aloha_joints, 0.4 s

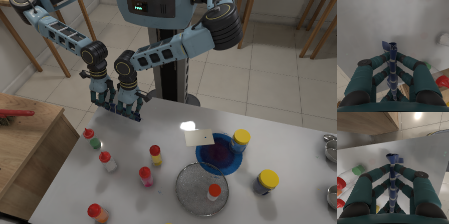R joints 86 40 -105 117 -114 75 89, 433 -115 75, 21 -2 -98, -97 12 -21, 0, tips 19 -8 130, 19 8 129, -19 8 129, -19 -8 129. L joints 97 17 -116 101 -100 61 75, 453 8 75, 20 -5 -98, 95 -22 21, 0, tips 19 8 130, 19 -8 130, -19 -8 130, -19 9 130. Torso joints 666. Base. Camera 867 312 735, -56 -20 -80, -29 96 -4
[1.700, 0.294, -2.020, 1.763, -1.743, 1.073, 1.303, 0.00, 0.019, 0.008, 0.130, 0.019, -0.008, 0.130, -0.019, -0.008, 0.130, -0.019, 0.009, 0.130, 1.502, 0.701, -1.832, 2.035, -1.982, 1.303, 1.545, 0.00, 0.019, -0.008, 0.130, 0.019, 0.008, 0.129, -0.019, 0.008, 0.129, -0.019, -0.008, 0.129, 0.666, 0.000, 0.000, 0.000]

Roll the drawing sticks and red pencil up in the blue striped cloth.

[1.701, 0.294, -2.020, 1.763, -1.743, 1.073, 1.303, 0.00, 0.019, 0.004, 0.128, 0.019, -0.001, 0.127, -0.019, -0.001, 0.126, -0.019, 0.001, 0.127, 1.502, 0.701, -1.832, 2.036, -1.983, 1.303, 1.545, 0.00, 0.019, -0.003, 0.128, 0.019, 0.002, 0.127, -0.019, 0.002, 0.127, -0.019, -0.002, 0.127, 0.666, 0.000, 0.000, 0.000]
